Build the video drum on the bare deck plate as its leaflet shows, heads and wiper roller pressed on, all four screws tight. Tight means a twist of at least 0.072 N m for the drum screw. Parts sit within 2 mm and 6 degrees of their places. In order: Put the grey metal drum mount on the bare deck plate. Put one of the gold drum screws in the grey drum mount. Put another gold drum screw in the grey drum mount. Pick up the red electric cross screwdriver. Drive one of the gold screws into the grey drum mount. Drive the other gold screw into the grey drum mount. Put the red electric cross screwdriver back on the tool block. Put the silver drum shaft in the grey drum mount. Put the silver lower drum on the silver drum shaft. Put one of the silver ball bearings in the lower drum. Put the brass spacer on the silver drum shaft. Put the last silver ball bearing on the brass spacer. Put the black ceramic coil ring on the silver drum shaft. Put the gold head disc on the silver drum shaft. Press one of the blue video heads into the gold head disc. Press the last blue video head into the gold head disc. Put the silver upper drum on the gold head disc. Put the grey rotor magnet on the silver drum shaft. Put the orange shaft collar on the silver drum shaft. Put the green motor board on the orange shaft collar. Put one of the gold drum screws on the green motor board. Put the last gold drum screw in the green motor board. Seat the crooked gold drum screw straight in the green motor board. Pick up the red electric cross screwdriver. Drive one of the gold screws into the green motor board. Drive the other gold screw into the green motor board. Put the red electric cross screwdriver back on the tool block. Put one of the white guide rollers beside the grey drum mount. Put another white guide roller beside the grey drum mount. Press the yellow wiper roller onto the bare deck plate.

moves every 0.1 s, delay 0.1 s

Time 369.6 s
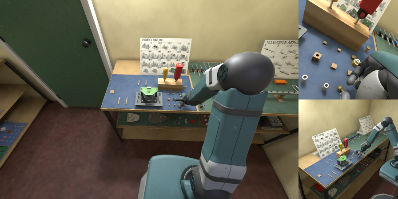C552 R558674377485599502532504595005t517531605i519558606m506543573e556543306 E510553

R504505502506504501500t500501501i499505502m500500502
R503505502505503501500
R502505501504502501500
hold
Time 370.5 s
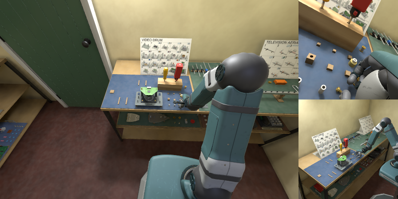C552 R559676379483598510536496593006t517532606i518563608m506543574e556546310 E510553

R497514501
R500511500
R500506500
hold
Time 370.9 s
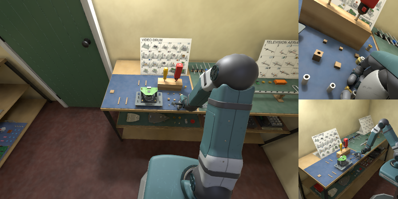C552 R557681379483598510534497594006t517532606i518563608m506543574e556549314 E510553

hold
Rt500501500i500499500m500500499
Rt501503499i501497499m500500497
Rt501504499i501496499
Rm500500497
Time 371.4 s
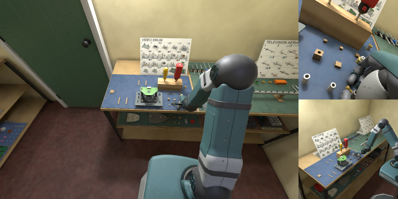C552 R557681379483598510534497594004t518533605i518561607m506544573e556549314 E510553

Rt500503500i500497499m500500497
Rm500500497
Rt500502500m500500497
Rm500500497
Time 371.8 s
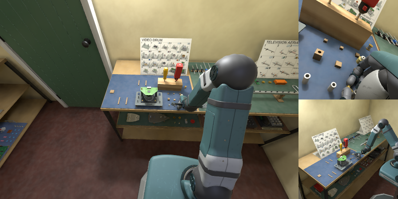C552 R557681379483598510534497594000t518537605i519558606m506544569e556549314 E510553

Rt500500501m500500497
Ri500499500
hold
Rt500501499m500500501
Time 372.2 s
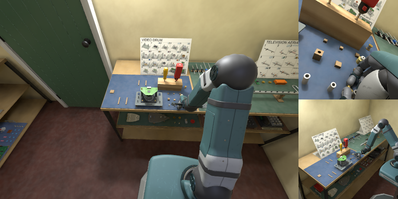C552 R557681379483598510535496594000t518537606i519558606m507544566e556549314 E510553

hold
Ri500499500
Rt500501500
hold
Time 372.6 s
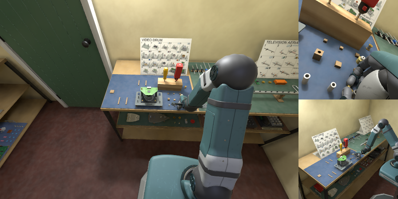C552 R557681379483598510535496594000t518537605i519558607m507544567e556549314 E510553

Ri500498500m500500499
hold
hold
R500500500t500502499i500498499
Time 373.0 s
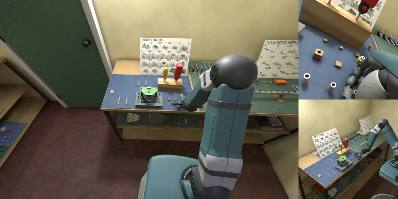C552 R557681379483598510535496594000t518537605i519557607m507544566e556549314 E510553

R500498500
R500495500m500501499
R500493500
R500492501i500498499
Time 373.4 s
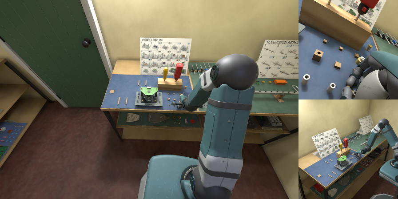C552 R557680379483598510534496594000t518538605i519557607m507544565e556548312 E510553

R500492501m500500499
R500492500
R501492500i500497499
R501494501t500503500
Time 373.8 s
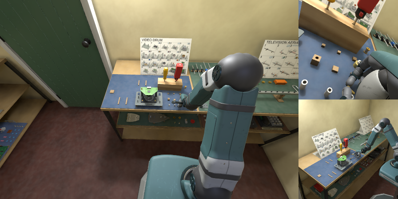C552 R557676379483598510534496594000t518538605i519557607m507545564e556546310 E510553

Rt500503499m500500499
Ri501497498
Rt500504498i501496498
hold
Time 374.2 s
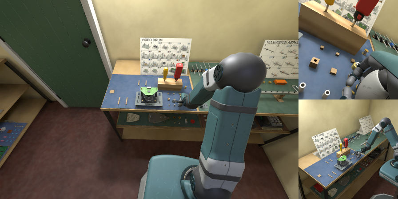C552 R557675380483598510535496594000t518538606i519557607m507545563e556546309 E510553

R500499500
R499498502500502502500
R498497504501504503500
R498496507501505504500
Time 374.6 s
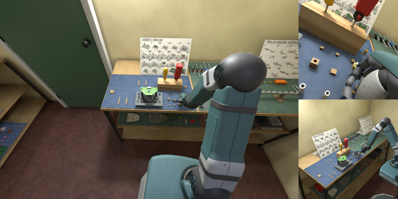C552 R557675380482598510536497593000t518538606i519556607m507545563e555546309 E510553

R498494510501507506500
R497493512502508508500
R497493512503509508500
R497493512503509508500
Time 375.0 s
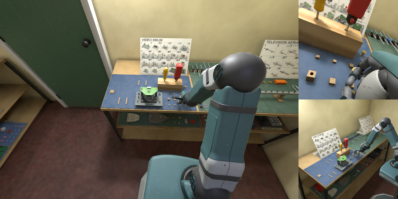C552 R556672385474595515546499589000t518538606i519557607m507545563e555546309 E510553

R496493511503508508500
R495493508504508508500
R494494506505508508500
R494494506506507508500
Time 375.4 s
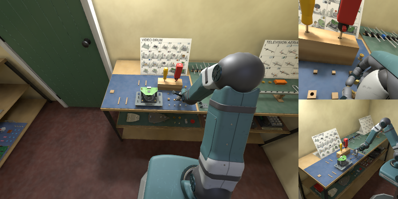C552 R554669389465590524557500582000t518538606i519557607m507545563e554546309 E510553

R494495506506506507500
R494495506506506507500
R494494506506506507500
R493494506506505507500
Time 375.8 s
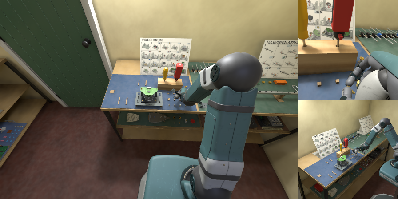C552 R551666392458584535565500576000t518538606i519557607m507545563e553546310 E510553

R493494505506505507500
R493495506506504507500
R493494505507504507500
R493494502507504507500t501503499
